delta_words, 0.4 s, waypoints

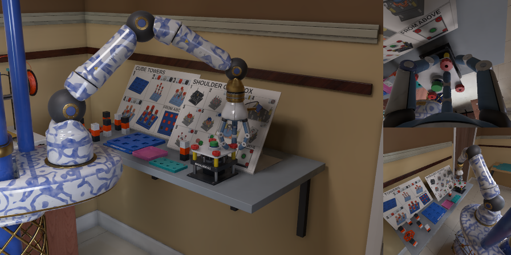R 144 473 1407, 0 100 0, -11 0 -99, 38, tips 0 -27 146, 23 13 147, -24 13 147. Base. Camera 583, 0 28 96, 100 0 0

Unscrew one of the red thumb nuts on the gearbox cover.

R right 0 cw 51 close 8t500504499i494496498m507496498
